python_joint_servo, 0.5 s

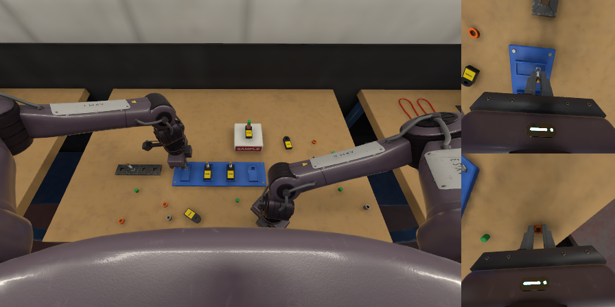R joints 71 34 -120 121 -60 -34 37, 247 -118 16, 0 0 -100, -71 -71 0, 17. L joints 81 39 -109 96 -66 -10 56, 450 180 58, 0 0 -100, 100 1 0, 8. Torso joints 867. Base. Head 0 60. Camera 123 0 701, 50 0 -86, 0 -100 0
right.servo_j([1.245, 0.597, -2.103, 2.113, -1.053, -0.590, 0.645])
right.gripper.move(0.017)
left.servo_j([1.407, 0.689, -1.903, 1.673, -1.145, -0.171, 0.974])
left.gripper.move(0.008)
torso.move(0.867)
base.move(0.000, 0.000, 0.000)
head.move(0.001, 1.039)

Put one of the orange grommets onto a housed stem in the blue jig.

right.servo_j([1.401, 0.550, -1.980, 2.188, -1.240, -0.405, 0.900])
right.gripper.move(0.000)
left.servo_j([1.419, 0.696, -1.897, 1.688, -1.159, -0.166, 0.982])
left.gripper.move(0.044)
torso.move(0.869)
head.move(0.003, 1.038)
